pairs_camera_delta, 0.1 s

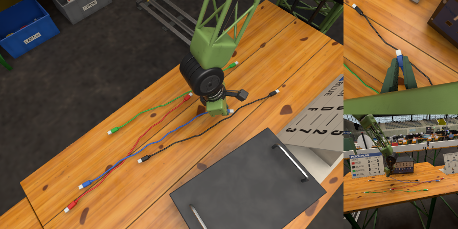R 185 -10 729, 46 39 80, -5 91 -41, 13. Base. Camera 726, -4 -42 -91

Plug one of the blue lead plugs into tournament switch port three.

position x=-12 y=+25 z=-10 rotation rx=+0.1 ry=+5.7 rz=+12.2 grip=-7 | base forward=+0 left=+0 turn_left=+0.0
